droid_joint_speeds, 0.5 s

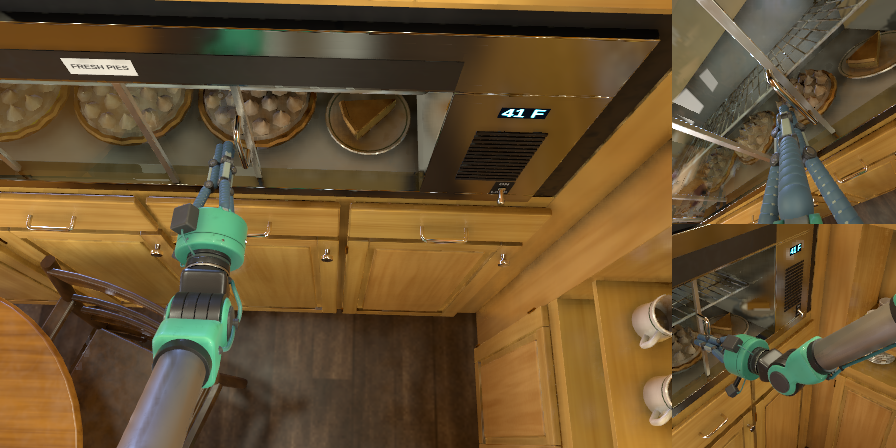R joints -3 3 38 97 4 -38 -3, 925 30 510, 98 0 -18, 0 -100 0, 2. Torso joints 271. Camera 488 -158 1349, 35 0 -94, 3 -100 1

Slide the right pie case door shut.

[0.01, 0.00, 0.00, 0.00, -0.02, 0.00, 0.01, 1.00, 0.000]
